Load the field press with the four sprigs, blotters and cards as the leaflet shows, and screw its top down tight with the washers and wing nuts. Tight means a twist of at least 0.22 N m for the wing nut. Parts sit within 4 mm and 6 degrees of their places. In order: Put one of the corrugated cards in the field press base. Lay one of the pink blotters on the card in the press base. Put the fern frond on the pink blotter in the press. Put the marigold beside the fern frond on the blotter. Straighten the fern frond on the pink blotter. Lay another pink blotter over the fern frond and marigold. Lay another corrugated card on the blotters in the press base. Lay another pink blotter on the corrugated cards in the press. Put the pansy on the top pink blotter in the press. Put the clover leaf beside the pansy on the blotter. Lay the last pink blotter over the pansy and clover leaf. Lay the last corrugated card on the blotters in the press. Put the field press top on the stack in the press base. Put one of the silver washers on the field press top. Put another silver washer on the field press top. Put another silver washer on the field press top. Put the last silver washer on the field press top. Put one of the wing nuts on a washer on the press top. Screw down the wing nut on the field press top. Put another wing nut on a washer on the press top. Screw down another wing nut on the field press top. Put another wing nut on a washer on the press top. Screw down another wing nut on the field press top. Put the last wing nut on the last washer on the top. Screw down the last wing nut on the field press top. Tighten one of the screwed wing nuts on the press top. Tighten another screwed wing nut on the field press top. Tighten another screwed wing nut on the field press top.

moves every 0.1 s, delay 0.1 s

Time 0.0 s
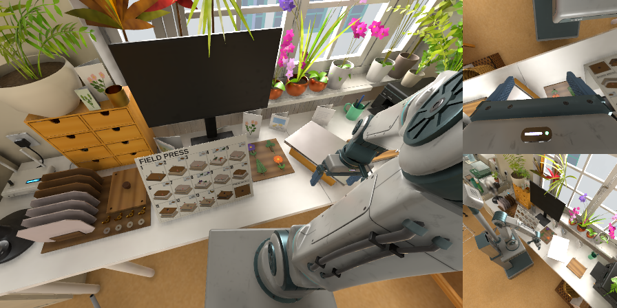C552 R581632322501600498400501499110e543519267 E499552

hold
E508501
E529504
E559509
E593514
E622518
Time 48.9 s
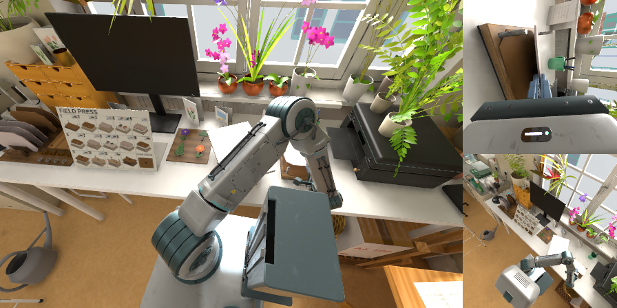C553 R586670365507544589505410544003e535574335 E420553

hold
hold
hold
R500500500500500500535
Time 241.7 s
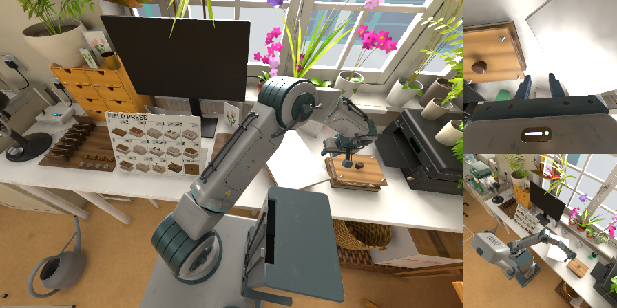C553 R602656368505595530401501514036e528559330 E420553

R428490486494504502500
R427493487494503502500
R427495488494503502500
R428497490495503502500
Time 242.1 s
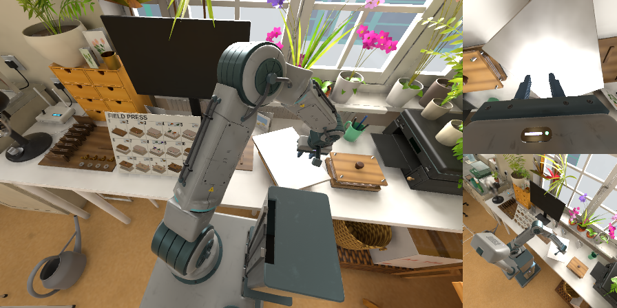C553 R572652362504597523402500519036e508542327 E420553

R428499491496502502500
R428503495497502501500
R428505498497502501500
R427508500497501501500
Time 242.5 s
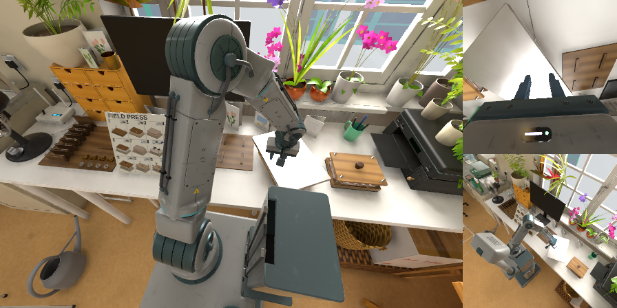C553 R543652360504598518403499522036e491532321 E420553

R427509499497501501500
R427509498497501501500
R427508498498502501500e464494490
R427507500498502501500
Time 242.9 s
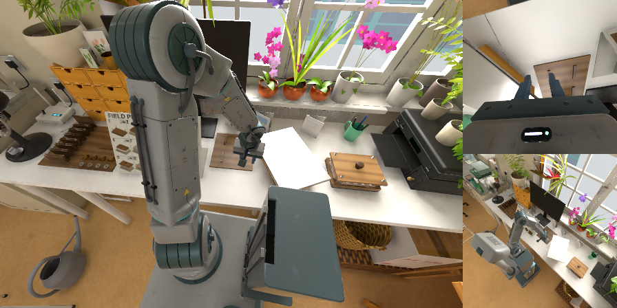C553 R509656359503599514403500525036e472527315 E420553

R427506501498501501500
R428506501498501501500
R428507500498501501500
R428506500498501501500
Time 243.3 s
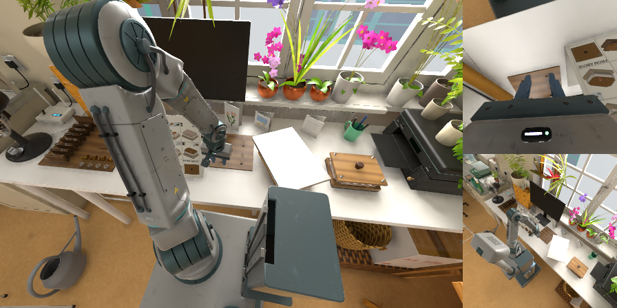C553 R482659359503599511404500526036e461527312 E420553

R428505500498501501500
R428505500497502501500
R428506500
R428507499498501501500
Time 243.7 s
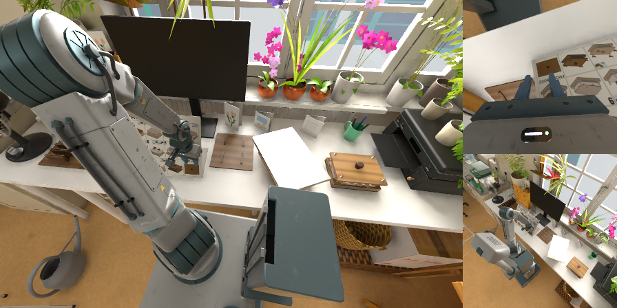C553 R453661359503600508404500529036e443529308 E420553

R428507498498501502500
R428507499498502501500e458518487
R428507500498502501500e458521487
R427508500498501501500e460523487
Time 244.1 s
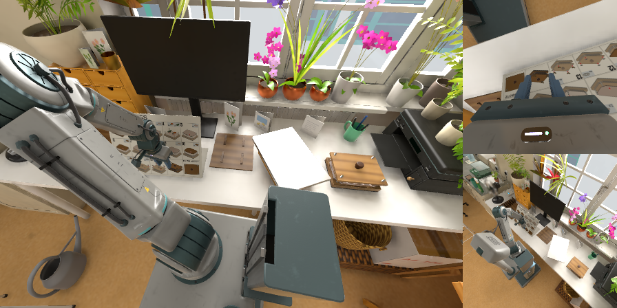C553 R423664359502600505405500531036e426535303 E420553

R428507500498501501500
R428507499498501501500
R428506498498502501500
R429507499498502501500
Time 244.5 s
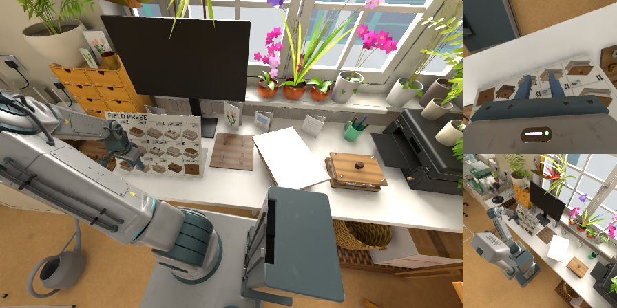C553 R393667358502600502405501532036e410545297 E420553

R430509502498501501500
R431514509498501501500
R434518516
R440524527
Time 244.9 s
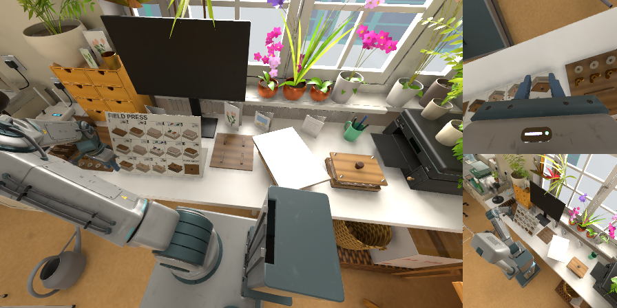C553 R364671360501600499406502534036e397559297 E420553

R449527534499500501500
R463525533
R477518525
R489509514
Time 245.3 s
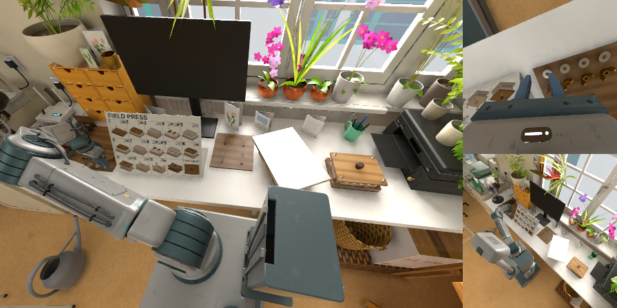C553 R344681371502600497406503535036e389581307 E420553

hold
hold
hold
hold
